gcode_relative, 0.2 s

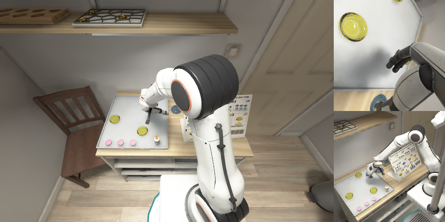R 597 209 115, 29 -55 -78, 50 78 -37, 98, tips 21 7 177, 34 126 178, 9 126 178, -14 57 94, -30 55 84. Base. Head 0 50. Camera 18 158 828, 64 0 -77, 0 -100 0

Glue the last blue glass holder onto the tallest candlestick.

G91 G1 X0.6 Y-5.7 Z-5.4 A4.4 B0.2 C-6.1 S97.8
